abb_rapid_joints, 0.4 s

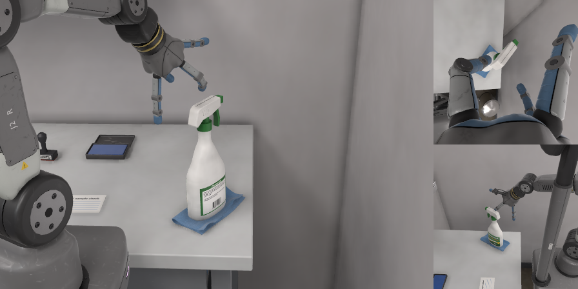R joints -63 -10 116 -8 34 103, 214 351 332, 35 54 -77, 83 -56 -1, 65, tips 0 -39 123, 93 0 112, 0 39 123, -96 0 109. Torso joints 305. Camera 348 -607 675, -7 89 -45, 100 7 -2
MoveAbsJ [-63.4,-10.1,116.4,-7.7,34.2,102.5], vmax, fine, tool0;
g_MoveTo 65.1;
Set_thumb [0.0,-39.3,123.2];
Set_index [92.7,0.0,111.7];
Set_middle [0.0,39.2,123.1];
Set_ring [-95.9,0.0,108.6];
Set_torso [305.0];

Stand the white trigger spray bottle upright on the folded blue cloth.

MoveAbsJ [-64.3,-15.7,112.9,-7.2,43.5,102.0], vmax, fine, tool0;
g_MoveTo 65.6;
Set_thumb [0.0,-40.2,123.0];
Set_index [95.5,0.0,108.8];
Set_middle [0.0,39.7,123.1];
Set_ring [-95.8,0.0,108.9];
